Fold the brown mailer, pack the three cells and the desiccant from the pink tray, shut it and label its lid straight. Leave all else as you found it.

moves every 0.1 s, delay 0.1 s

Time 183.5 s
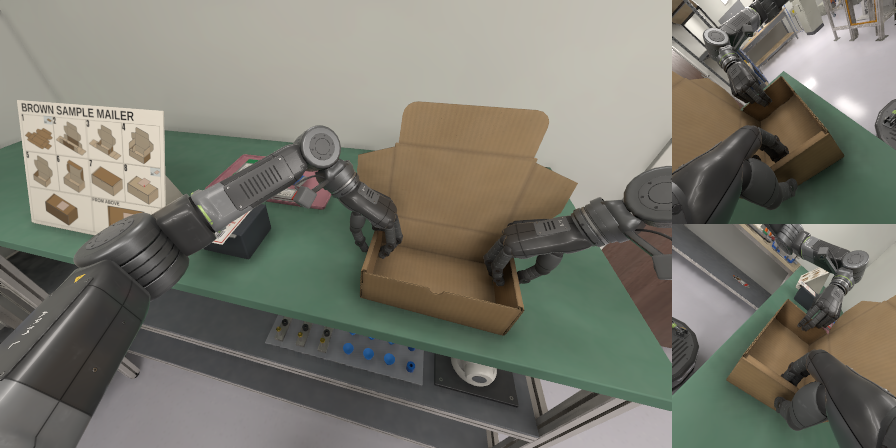C541 R575598325495600502406495533003t514538622i521557624m506557624r490543556l478542551e631553248 L519598345506600498405506531021t515471624i524435625m507435626r490460566l479461559e434565310 E509531

E612482
E578488
hold
hold
hold
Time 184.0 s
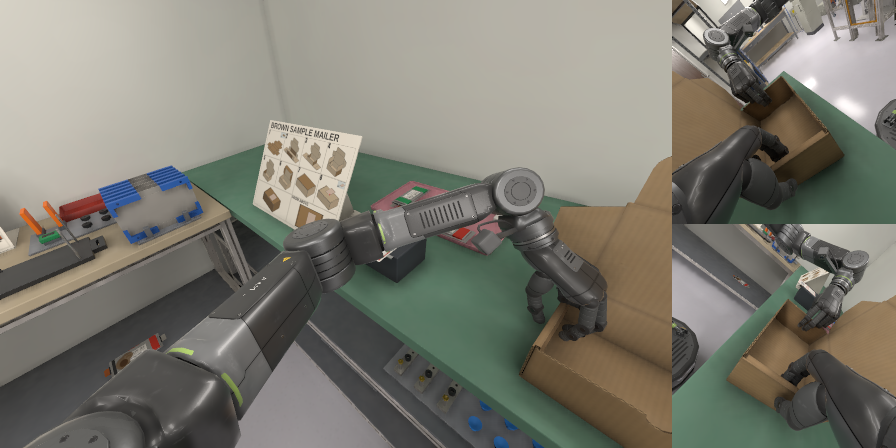C533 R617602270497600504438495578003t514538622i521557624m506557624r490543556l478542551e623556176 L579601318504600495436506577021t515471624i524435625m507435626r490460566l479461559e489569333 E541526

hold
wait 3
Rt502514495i500492497m500493497 Lt500504500i500497500m500496500
Rt500501500i500499500m500499500
Rt500499500i500501500m500501500 Lt500503500i500497500
Rt500499500i499502500m500502500
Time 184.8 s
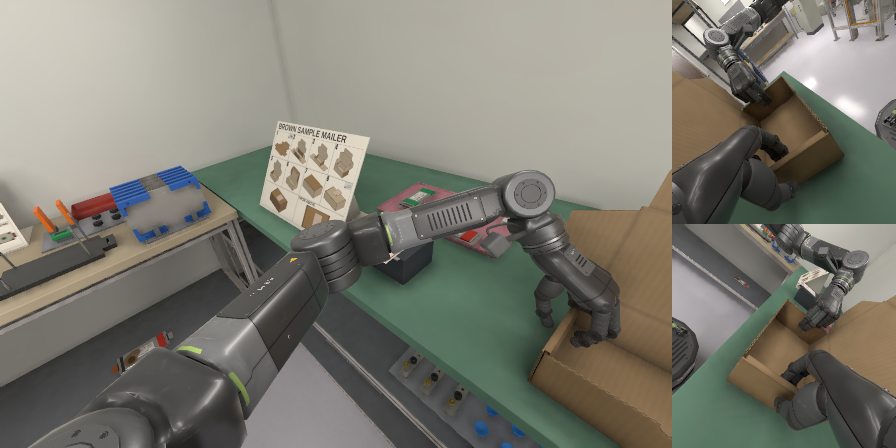C533 R617602269497600504439495579004t514538622i522557624m507557624r490543556l478542551e622556174 L580601317504600495437506577024t515473624i524434625m507433626r490460566l479461559e491569333 E542526

Rt500498500i499502500m500502500
Rt500498500i500502500m500502500
Rt500491500i501508500m500507500r500499502l500499501
Rt501491501i502509501m500507501r500497507l501498505
Ri502506501m500506501r500498506l500499503
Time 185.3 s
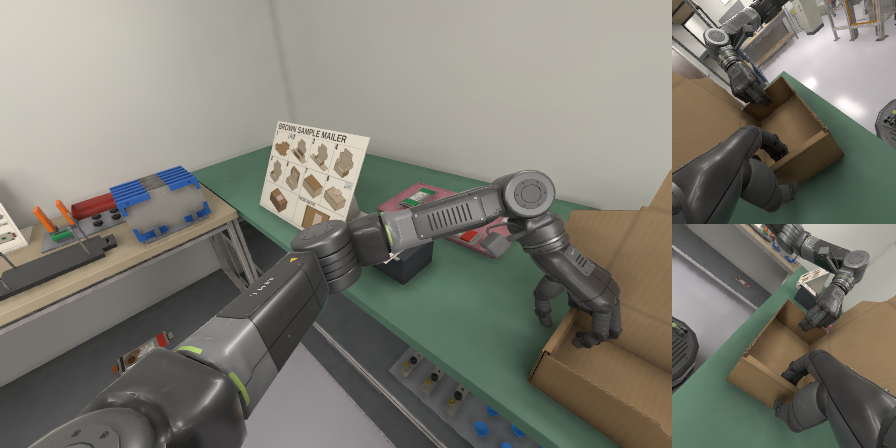C533 R617602269497600504439495579011t514534623i521560624m506560624r490543556l478542551e622556174 L580601317504600495437506577028t515475624i524432625m507431626r490460566l479461559e490569333 E542526

Rm500503501r499500509l500499506
R499499499r499499510l500499504 L499497500500500501500
R498490500498499500500i500501500m500501500r500500510 L499491500
R498474500497500499500t500498500i500502500m500502500r500500508 L499481500501500501500
R497453499497502498500m500502500l501500501e500479505 L499470500502500501500e505479500
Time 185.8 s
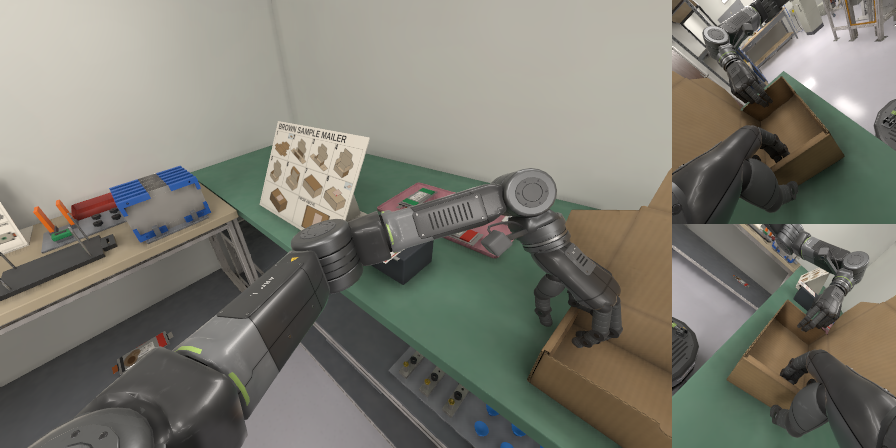C533 R617600269497600504439495579027t515526624i523568625m507568625r490540568l478539558e622556174 L580600317503600495437505577028t515475624i524432625m507431626r490460566l479461559e491568333 E542526

R498447490497508497500r500500499 L497462499503499502500t500502500i500498500m500498500
R499460476498519498500r500499497 L494459498503498502500
R502481464498529499500t500497500i500503500m500503500 L489462495503497503500i500499500
R504491459499534500500r500500498 L483466493503494503500
R504494459500534500500r500500498 L477468492503492503500
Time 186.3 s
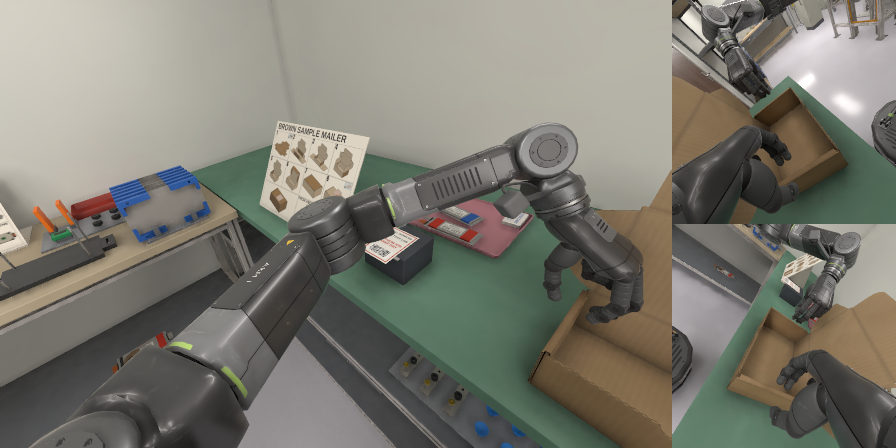C533 R617583263500600500452500588030t515524624i523569625m507570625r490540569l479539559e620549165 L579586316500600499436501576031t515476624i524430625m507430626r490460566l479461559e492558333 E542526

R504495460500534500500 L473471492502491503500
R503494461500534500500t500497500i500503500m500503500r500500498 L472471491502491503500t500503500i500498500m500498499e478481507
R503494461500533500500t500497501r500501499 L472472490502490504500
R504495459500534500500 L472471490502490504500t500502500i500498500m500498500
R504495459500534500500 L472471490502490503500
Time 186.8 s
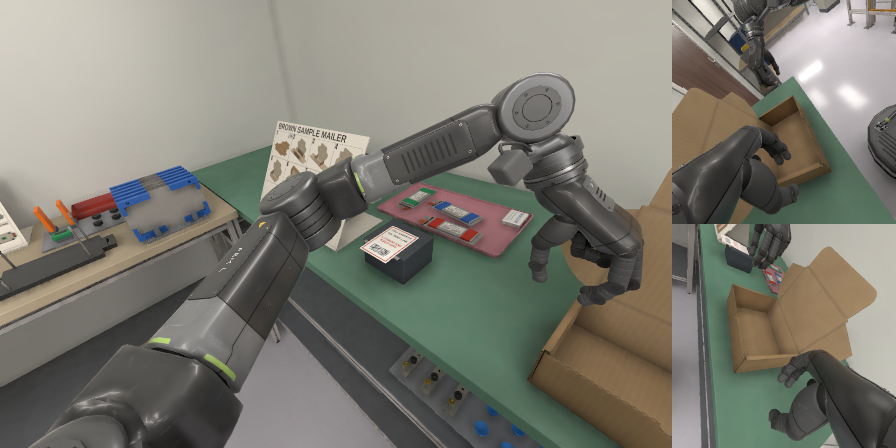C533 R620581242500600500512500599039t515520624i523574625m507575625r490540566l479539559e611552143 L567570312494600504425493566035t515478624i524429625m507428625r490460566l479461559e482549337 E542526

R504494460499534500500t500496500i500504500m500504500 L473471490502491503500
R503494461499533500500 L473472490502490503500
R503494461499533500500 L474472491502491504500t500503500i500497500m500498500
R503495463500531500500 L475474491502491503500
R503496467500527500500 L478477492502492503500
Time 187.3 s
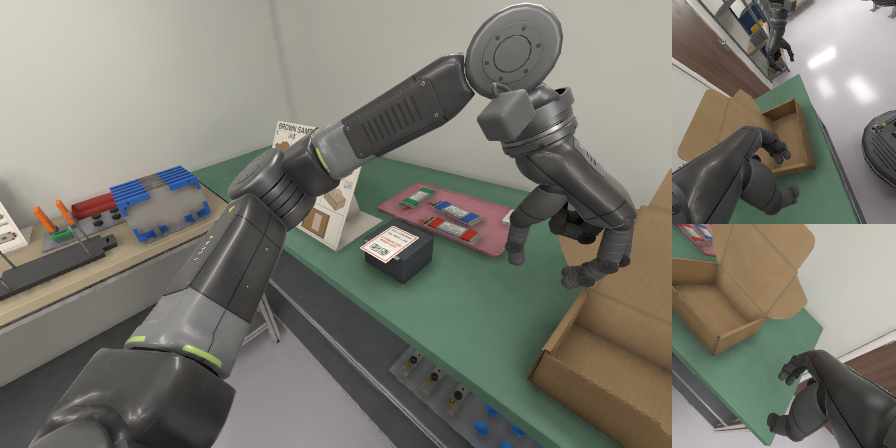C533 R622578222500600500563500577048t514515624i523578625m507579625r490540566l479539559e601557130 L554556308488599506416487552037t515479624i524427625m507427625r490460566l479461559e474540338 E542526

R502497475499521500500 L482482494502494502500
R501497485499514500500 L488488496501497502500
R500498494
hold
R499499500 L499499501500500500500
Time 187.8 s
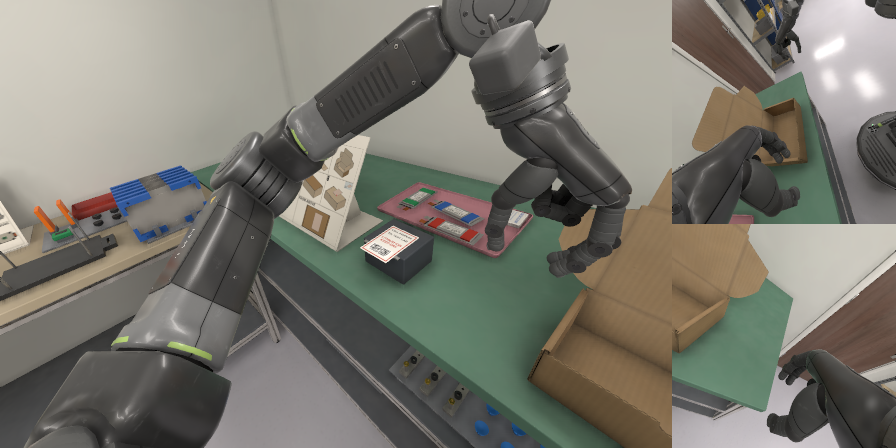C533 R624577212500600500585500553048t514515624i523579625m507579625r490540566l479539559e597559125 L547549305484598507412483544042t515481624i524425625m507425625r490460566l479461559e471535337 E542526

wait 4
R498498500 L498499500
hold
hold
hold
B501501500
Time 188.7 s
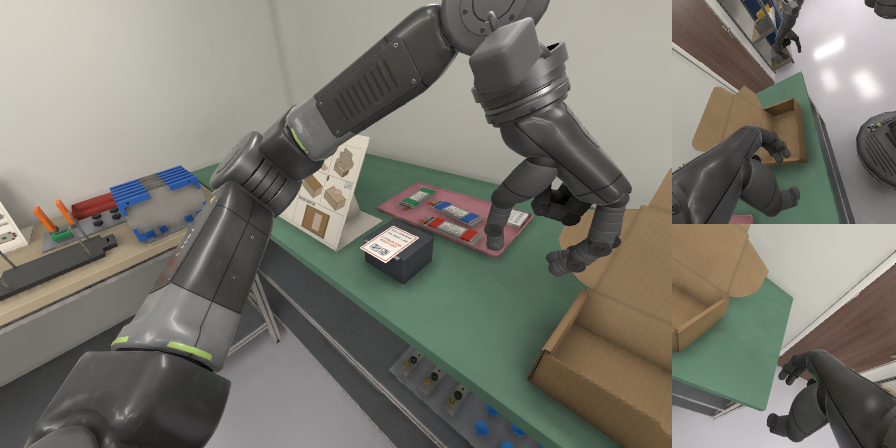C533 R624577211500600500584500554048t514515624i523579625m507579625r490540566l479539559e597559125 L547548305484598507412483544042t515481624i524425625m507425625r490460566l479461559e471535337 E542526

B503506502
B506514506
B509522510
B512530513
B515537515
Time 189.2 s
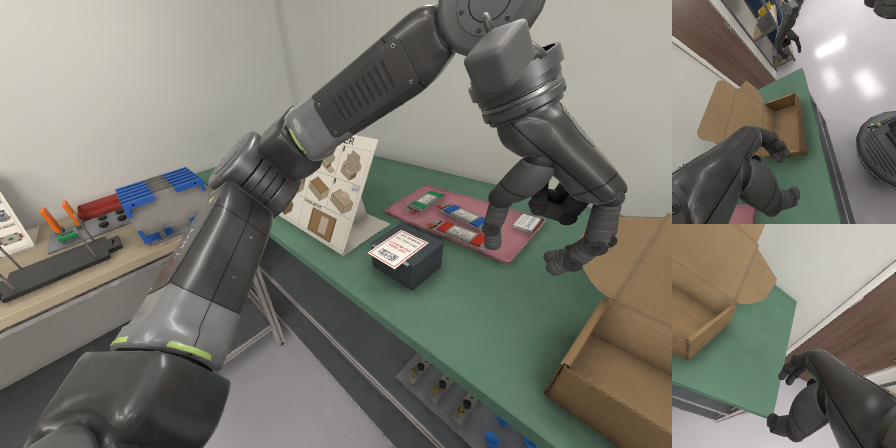C533 R623577212500600500584500554048t514515624i523579625m507579625r490540566l479539559e597559125 L546548306484598507412483544042t515481624i524425625m507425625r490460566l479461559e471535337 E542526

B518544518
B520550521
B522555524
B524561526
B526565527
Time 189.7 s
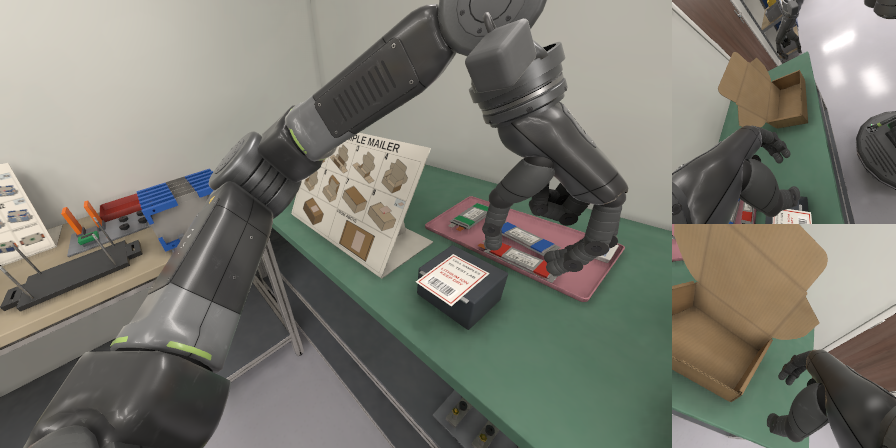C533 R623577212500600500584500554048t514515624i523579625m507579625r490540566l479539559e597559122 L546548305484598507412483544042t515481624i524425625m507425625r490460566l479461559e473535335 E542526

B527568528
B528569529
B528570530
B528571530
B527569529
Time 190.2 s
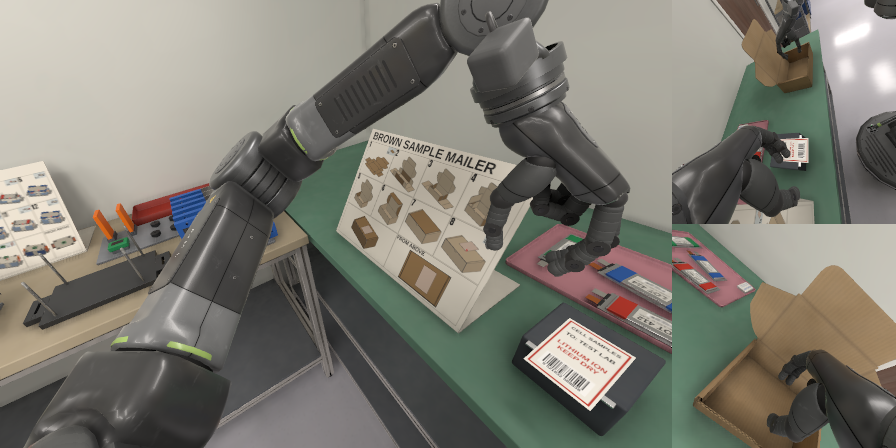C533 R624577212500600500584500554048t514515624i523579625m507579625r490540566l479539559e597559126 L546549305484598507412483544042t515481624i524425625m507425625r490460566l479461559e471535337 E542526

B527567528
B526565527
B525562526
B522557524
B520551522
